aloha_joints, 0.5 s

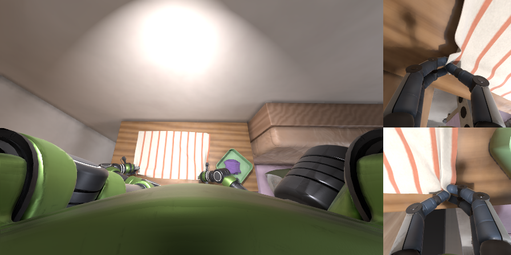R joints -40 -36 96 47 -42 100, 151 -91 829, 0 0 -100, 0 -100 0, 0, tips 0 -5 142, 12 8 144, -12 7 144. L joints 70 -13 83 26 -101 39, 196 402 831, 0 0 -100, 37 -93 0, 0, tips 0 6 142, 12 -6 144, -12 -6 144. Torso joints 838. Base. Head 0 66. Camera 90 0 1821, 41 0 -91, 0 -100 0
[1.224, -0.223, 1.445, 0.451, -1.764, 0.685, 0.00, 0.000, 0.006, 0.142, 0.012, -0.006, 0.144, -0.012, -0.006, 0.144, -0.702, -0.621, 1.677, 0.812, -0.737, 1.747, 0.00, 0.000, -0.005, 0.142, 0.012, 0.008, 0.144, -0.012, 0.007, 0.144, 0.838, 0.000, 0.000, 0.000, 0.000, 1.152]

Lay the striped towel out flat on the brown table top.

[1.228, -0.219, 1.436, 0.440, -1.766, 0.687, 0.00, 0.000, -0.009, 0.133, 0.012, 0.006, 0.138, -0.012, 0.005, 0.139, -0.715, -0.616, 1.659, 0.822, -0.719, 1.744, 0.00, 0.000, 0.010, 0.134, 0.012, -0.005, 0.138, -0.012, -0.006, 0.138, 0.838, 0.000, 0.000, 0.000, 0.001, 1.151]
